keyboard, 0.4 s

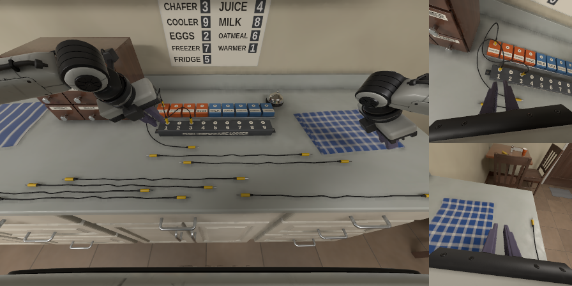R 547 364 310, 71 70 1, 2 0 -100, 17. L -189 339 381, 10 87 47, 92 -27 30, 17. Base. Head 0 50. Camera 451, 0 77 64, 100 0 0

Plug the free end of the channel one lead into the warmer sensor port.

L> d9 f4 s11 k10 q10 l10
